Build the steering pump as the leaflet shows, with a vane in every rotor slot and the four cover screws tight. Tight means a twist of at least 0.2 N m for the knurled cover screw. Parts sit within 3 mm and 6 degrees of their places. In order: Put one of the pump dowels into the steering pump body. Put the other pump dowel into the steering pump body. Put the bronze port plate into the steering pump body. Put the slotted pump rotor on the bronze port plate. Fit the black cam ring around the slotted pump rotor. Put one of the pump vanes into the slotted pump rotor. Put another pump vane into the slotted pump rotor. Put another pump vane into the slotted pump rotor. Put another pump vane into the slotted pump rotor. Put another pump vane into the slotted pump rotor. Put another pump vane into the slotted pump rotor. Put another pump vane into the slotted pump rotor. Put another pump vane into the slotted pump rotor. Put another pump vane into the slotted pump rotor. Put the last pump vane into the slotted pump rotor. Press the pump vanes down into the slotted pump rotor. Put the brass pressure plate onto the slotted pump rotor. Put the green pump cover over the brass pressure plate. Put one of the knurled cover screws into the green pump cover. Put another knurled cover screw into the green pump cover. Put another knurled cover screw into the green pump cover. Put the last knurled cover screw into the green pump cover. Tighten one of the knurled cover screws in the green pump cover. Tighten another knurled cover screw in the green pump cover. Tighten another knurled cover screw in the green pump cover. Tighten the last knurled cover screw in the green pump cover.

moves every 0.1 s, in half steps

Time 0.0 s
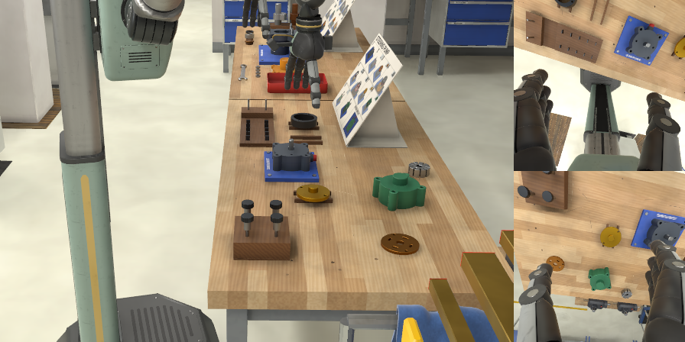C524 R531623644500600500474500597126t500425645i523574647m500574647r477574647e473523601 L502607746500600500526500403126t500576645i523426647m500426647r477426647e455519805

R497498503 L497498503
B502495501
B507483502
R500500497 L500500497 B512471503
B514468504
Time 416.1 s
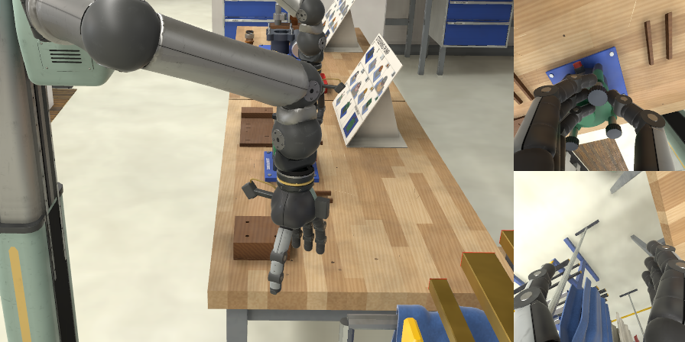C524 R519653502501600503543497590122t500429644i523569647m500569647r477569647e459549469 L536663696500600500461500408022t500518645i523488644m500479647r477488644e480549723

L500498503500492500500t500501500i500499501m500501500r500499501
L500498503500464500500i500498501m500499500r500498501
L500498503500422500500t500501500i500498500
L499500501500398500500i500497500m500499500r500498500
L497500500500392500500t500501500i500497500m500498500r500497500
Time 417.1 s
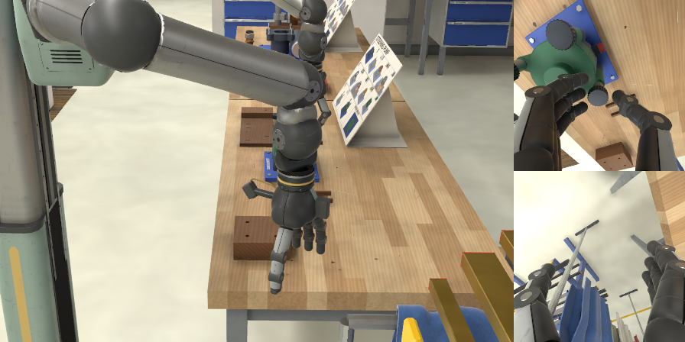C524 R519653502501600503543497590122t500429644i523569647m500569647r477569647e459549469 L537663696500600500591500458036t500527645i523477646m500474647r477476646e478557726

L496498501500392500500i500498501m500501500
L497500500500392500500
L499500501500392500500
L499498501500392500500e504512496
L497498500500392500500
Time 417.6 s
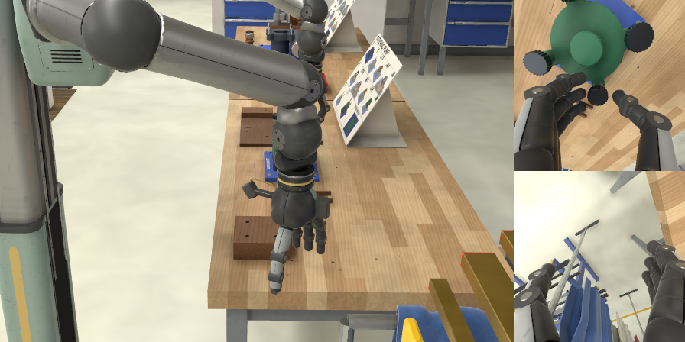C524 R519653502501600503543497590122t500429644i523569647m500569647r477569647e459549469 L537663697500600500583500556035t500527645i523475647m500475647r477475646e476561727

L496498498500390500500
L496500501500390500500
L496498501500392500500
L496498501500392500500e499510499
L497498500500392500500
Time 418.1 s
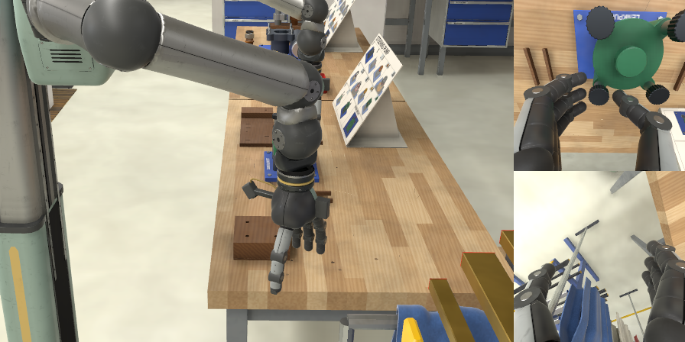C524 R519653502501600503543497590122t500429644i523569647m500569647r477569647e459549469 L537663697500600500504500600035t500527645i523475647m500475647r477475646e475565727

L497498500500392500500
L497500500500392500500e500504497
L497500500499392499500e507496496
L499498499499392499500
L497498500500392500500e506504495
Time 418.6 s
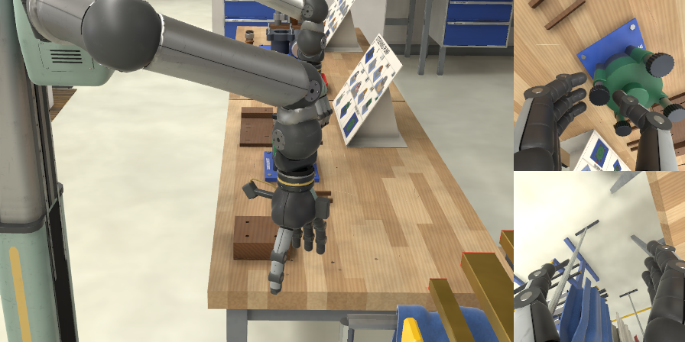C524 R519653502501600503543497590122t500429644i523569647m500569647r477569647e459549469 L537663697501600500411501546035t500527645i523475647m500475647r477475646e475567728

L497498500500392500500e506498495
L499498499500392500500
L497498500500392500500
L497498500500392500500e502512496
L497498500500420500500
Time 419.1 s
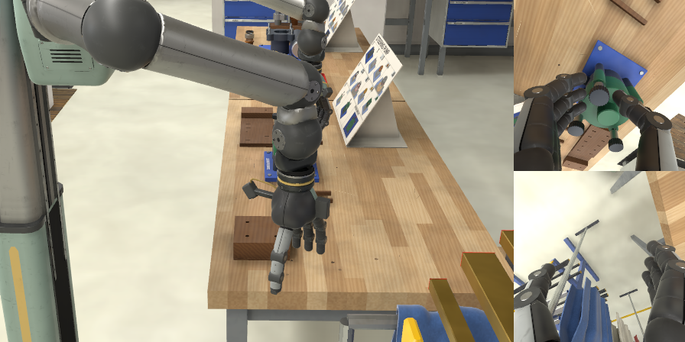C524 R519653502501600503543497590122t500429644i523569647m500569647r477569647e459549469 L537663696500600500415500447035t500527645i523475647m500475647r477475646e475568727

L499500499499466499500
hold
L499498501500500500500
hold
Lt500499500i500501500
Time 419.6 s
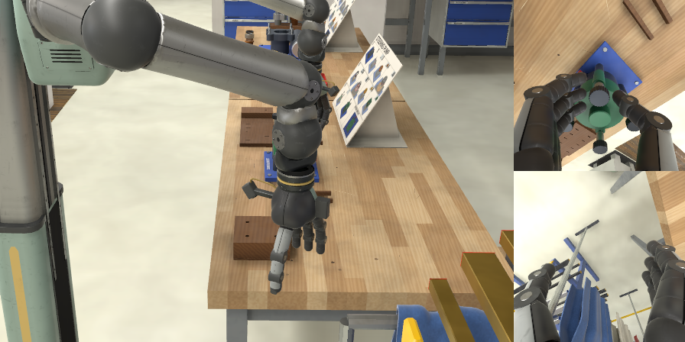C524 R519653502501600503543497590122t500429644i523569647m500569647r477569647e459549469 L537663696500600500424500435035t500527645i523475647m500475647r477475646e475569727

Lt500496500i500505500m500504500r500503500
Lt500494500i500506500m500505500r500504500
Li500506500m500505500r500504500
Lt500494500i500506500m500505500r500504500
Lt500495500m500505500r500504501
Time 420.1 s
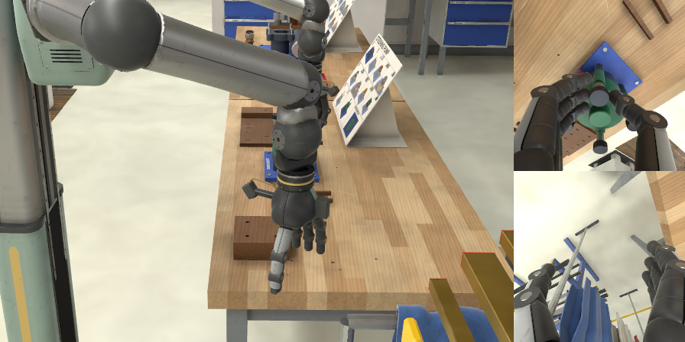C524 R519653502501600503543497590122t500429644i523569647m500569647r477569647e459549469 L537663696500600500424500435025t500522645i523482647m500480647r477480646e475569727

Lt500499500m500501500r500504501
L497498500500528500500t500492497i500504498m500505498r500502499
L496498501500572500500t500481492i500509496m500511496r500507496
L497498503500600500500t500475488i500512495m500514494r500510495
L500498503500608500500t500479490i500508497m500514495r500507497e509482495
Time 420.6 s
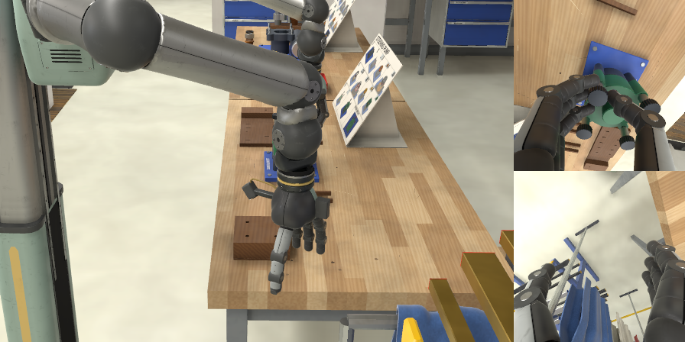C524 R519653502501600503543497590122t500429644i523569647m500569647r477569647e459549469 L536663696500600500401500486022t500518644i523493643m500479647r477489643e475568727

L500496503499608499500t500481491i500504499m500515495r500503499
L503496503499608499500t500483493i500500501r500500501
L504496502500610500500t500484494i500499501
L504496502500610500500t500485494m500515496r500499501e513482491
L503496500499608499500t500486495i500498501m500514496
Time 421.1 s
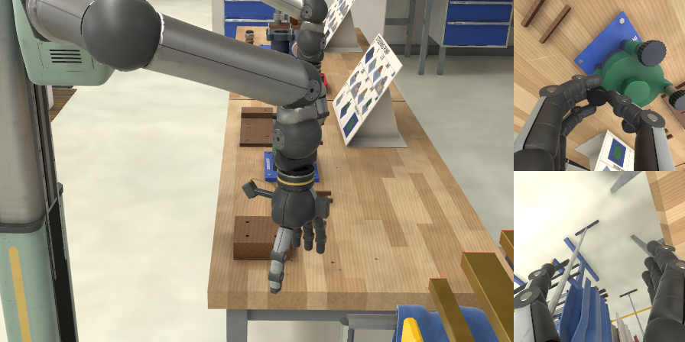C524 R519653502501600503543497590122t500429644i523569647m500569647r477569647e459549469 L536663697500600500438500578022t500518644i523494643m500478647r477490644e476563727

L504496499500608497500t500488496r500498501
L504496499501608499500t500489496i500497501m500513497
L503498497500608500500t500490496m500512497r500497501e512482489
L503498497500610500500t500491497i500497501m500510498
L500498497500610500500t500492497r500497500
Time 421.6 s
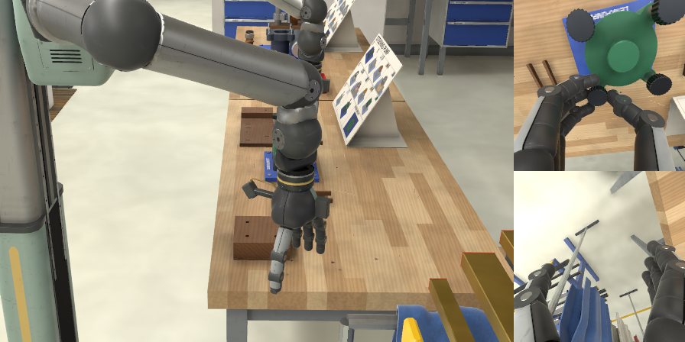C524 R519653502501600503543497590122t500429644i523569647m500569647r477569647e459549469 L537663697500600500535500594022t500518645i523491645m500478647r477487645e477559726

L500498497500610500500t500493498m500511497
L499498496500610500500r500499500e513478488
L499498496500608500500t500492497
L499498496499610499500
L499498496499610499500
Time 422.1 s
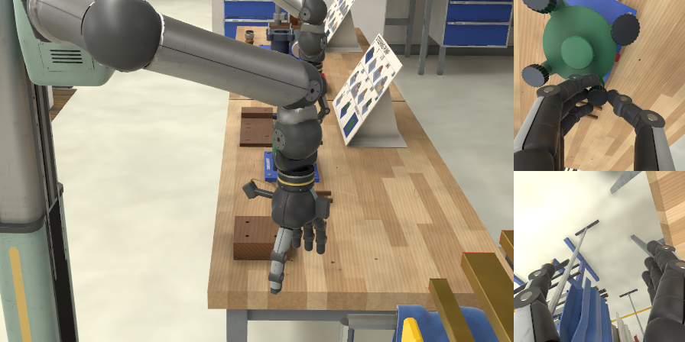C524 R519653502501600503543497590122t500429644i523569647m500569647r477569647e459549469 L537663697500600500598500517022t500518645i523490645m500478647r477486645e479554725

L497498497500610500500
L497498497500608500500t500491497i500501500m500512497r500501500
L497498497500608500500
L496496498500610500500e506494495
L494498500500608500500e501504501
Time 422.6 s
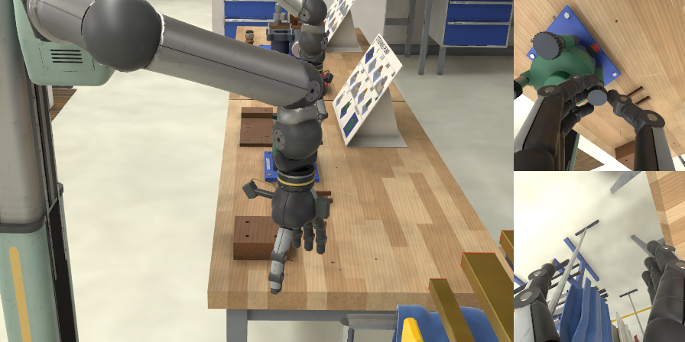C524 R519653502501600503543497590122t500429644i523569647m500569647r477569647e459549469 L537663696499600500565501424022t500518645i523491645m500478648r477486645e480551723

L494498500499606499500
L496498501499610499500t500493497i500499500m500510497e500506500
L496498501500610500500t500493498r500499501
L496496501500608500500t500494498m500509497
L496496501500580500500m500510497
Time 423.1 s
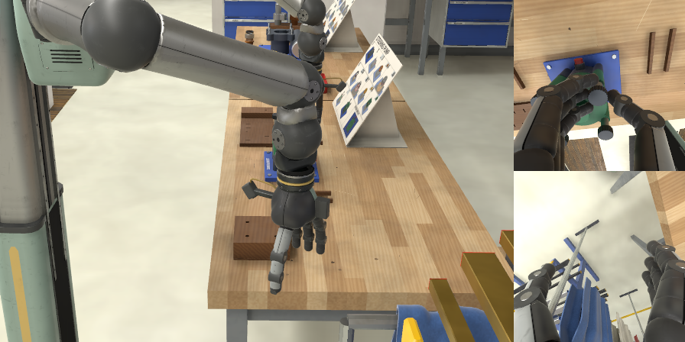C524 R519653502501600503543497590122t500429644i523569647m500569647r477569647e458549469 L537663696500600500471500404023t500519645i523490645m500479647r477485646e480550723

L497498500500534500500
hold
hold
L497498503499496499500t500496498m500507498
L499498501499486499500t500499500m500502500
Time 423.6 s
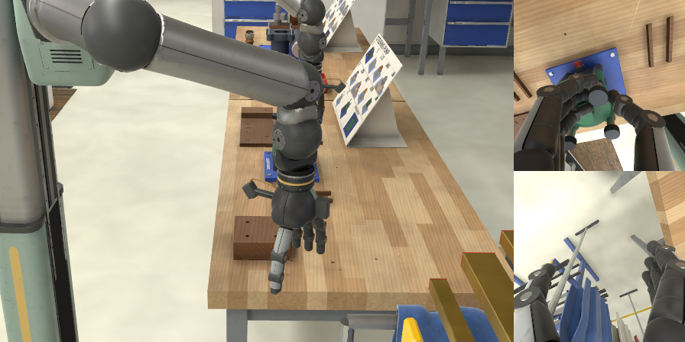C524 R519653502501600503543497590122t500429644i523569647m500569647r477569647e459549469 L537663696500600500466500406023t500520645i523490645m500479647r477485646e480550723

L499498501500448500500t500501500m500499500
L499498501500410500500i500499500r500499500
L499498501500396500500i500498500m500499500r500498500
L499500501500392500500t500501500i500498500m500499500
L500500500500392500500t500503500i500496500m500496500r500496500
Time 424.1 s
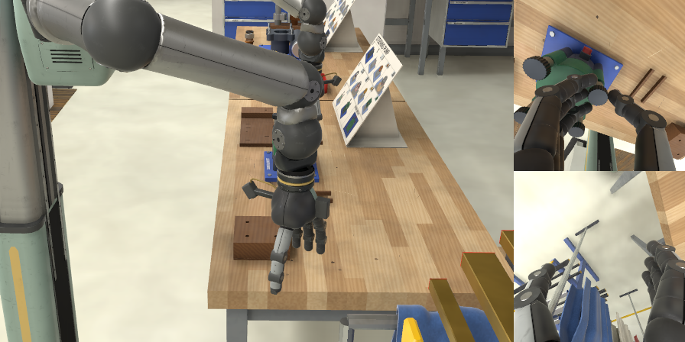C524 R519653502501600503543497590122t500429644i523569647m500569647r477569647e459549469 L537663696500600500549500413027t500521646i523488645m500477648r477484646e479554725

L499498501500392500500t500507500i500489501m500494500r500492501e503514500
L499498501500392500500i500488501m500495499
L499498501500392500500t500504499m500499499r500494500
L497498503500392500500i500495501m500501499r500497500
L499498501500392500500m500502500
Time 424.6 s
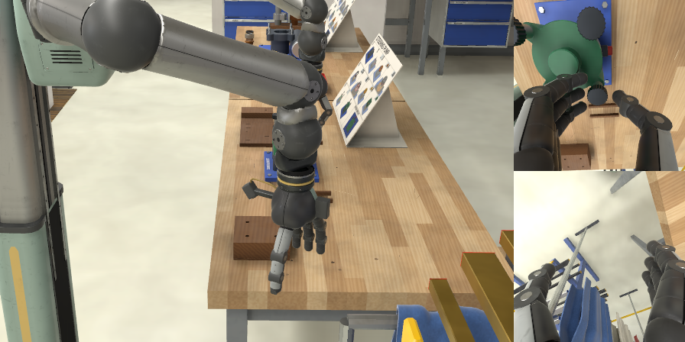C524 R519653502501600503543497590122t500429644i523569647m500569647r477569647e459549469 L537663696500600500600500497037t500527645i523476646m500473647r477476646e477559726

L497498500500392500500m500502500
L496500501500392500500i500499500e503510497
L496500501500394500500r500499500
L497498500500392500500
L497498503500392500500
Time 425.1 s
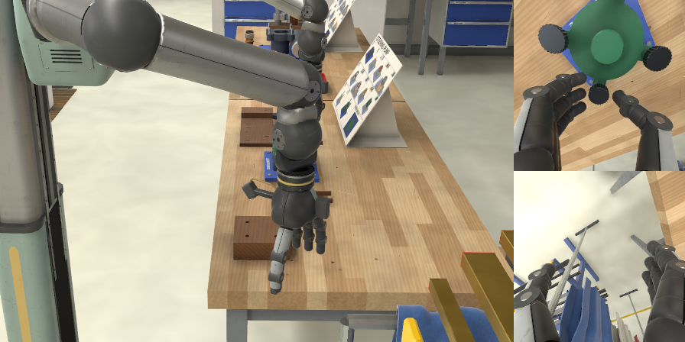C524 R519653502501600503543497590122t500429644i523569647m500569647r477569647e459549469 L537663696500600500554500584035t500527645i523475646m500474647r477475646e476563727

L497498503500392500500
L496498501500392500500
L496500501500392500500
L496500501500392500500e500512497
L499498499500392500500e506496495
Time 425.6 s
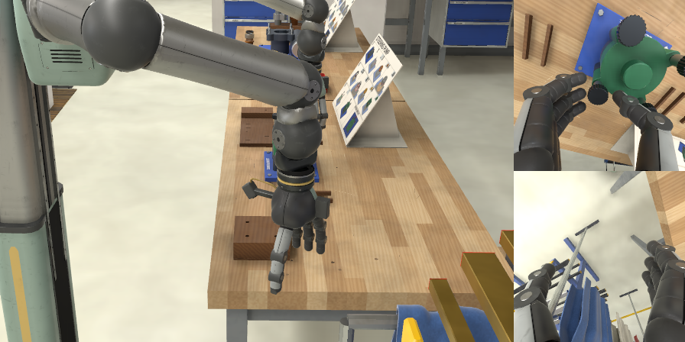C524 R519653502501600503543497590122t500429644i523569647m500569647r477569647e459549469 L537663697500600500456500590035t500527645i523475646m500474647r477475646e475567727

L497498497500394500500
L497498497500392500500e500504497
L497498500500392500500e504498496
L497498500500392500500e504496496
L497498500500392500500
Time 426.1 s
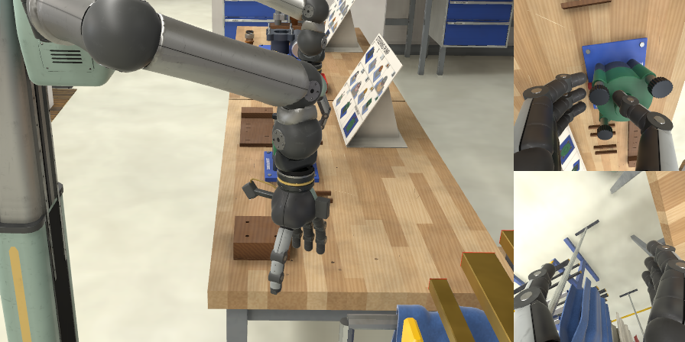C524 R519653502501600503543497590122t500429644i523569647m500569647r477569647e459549469 L537663696500600500400500509035t500527645i523475646m500474647r477475646e475566727

L497498500499392499500
L497500500500392500500
L497498500500400500500e502510496
L499498499501438499500
L497498500500478500500
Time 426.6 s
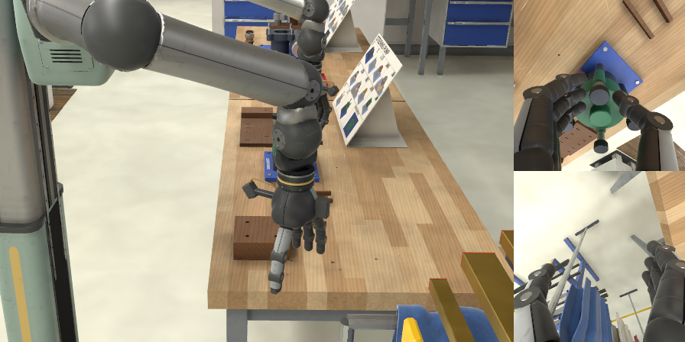C524 R519653502501600503543497590122t500429644i523569647m500569647r477569647e459549469 L537663696500600500424500435035t500527645i523475646m500474647r477475646e474569727

hold
hold
Lt500499500i500501500m500502500r500501500
Lt500495500i500505500m500505500r500505500
Lt500492500m500505500r500508500
Lt500496500i500505500m500505500r500504500
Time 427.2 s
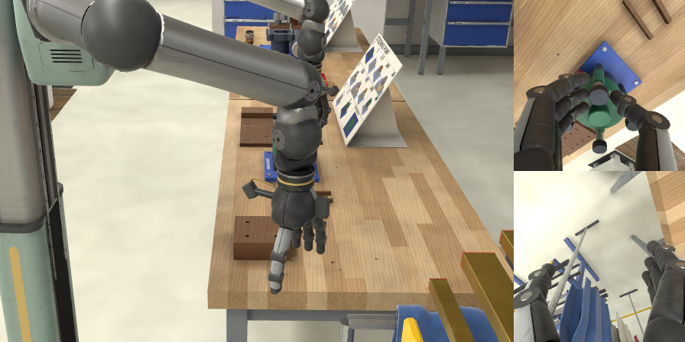C524 R519653502501600503543497590122t500429644i523569647m500569647r477569647e459549469 L537663696500600500424500435027t500522645i523479646m500478647r477480646e474569727

Lt500496500i500505500m500505500r500504500
Lt500501500i500505500m500501500r500504500
Lt500494498i500502499m500504498r500503499
Lt500481492i500507497m500511496r500508497
Lt500470486i500513495m500517494r500513495
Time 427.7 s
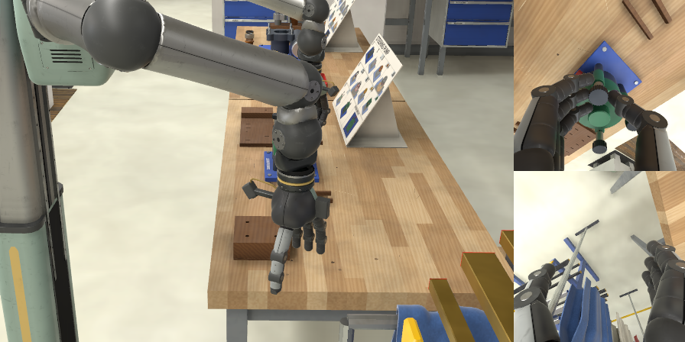C524 R519653502501600503543497590122t500429644i523569647m500569647r477569647e459549469 L536663696500600500424500435022t500519644i523486645m500479647r477487645e474569727

Lt500470484i500513495m500519493r500513495
Lt500472486m500521493r500509497
L503502506t500476488i500504499m500523492r500504499
L503504506500508500500t500481491i500499501m500519494r500499501
L501504507500546500500t500484493i500496502m500517495r500496502
